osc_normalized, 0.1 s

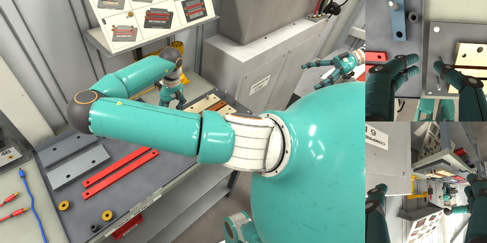R 398 -284 151, 26 79 -56, -95 31 0, 126, tips 0 -75 146, 12 74 147, -12 74 147. L 416 298 90, 0 0 -100, 37 -93 0, 24, tips 0 21 146, 12 -20 146, -12 -20 147. Base. Camera -146 431 683, 64 -20 -74, -29 -96 0

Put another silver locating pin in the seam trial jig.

[0.000, 0.000, 0.000, 0.000, 0.000, 0.000, -1.00, 0.000, 0.000, 0.000, 0.000, 0.000, 0.000, 0.000, 0.000, 0.000, -0.001, 0.059, -0.006, 0.000, 0.000, 0.000, 0.62, 0.000, 0.000, 0.000, 0.000, 0.000, 0.000, 0.000, 0.000, 0.000, 0.000, 0.000, 0.000]
